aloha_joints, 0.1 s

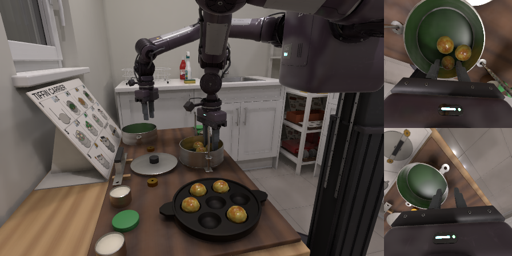R joints 100 25 -126 56 -68 25 -31, 625 -269 874, 0 0 -100, -43 -90 0, 30. L joints 100 3 -116 103 -63 4 38, 369 -33 835, 0 0 -100, 49 -87 0, 40. Torso joints 705. Base. Camera 428 645 1115, 1 -95 -31, -100 0 -2
[1.742, 0.055, -2.028, 1.795, -1.100, 0.070, 0.662, 0.36, 1.746, 0.428, -2.194, 0.977, -1.185, 0.432, -0.544, 0.27, 0.705, 0.000, 0.000, 0.000]

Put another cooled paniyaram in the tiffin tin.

[1.752, 0.061, -2.018, 1.807, -1.108, 0.076, 0.668, 0.41, 1.746, 0.428, -2.194, 0.977, -1.185, 0.432, -0.544, 0.27, 0.705, 0.000, 0.000, 0.000]
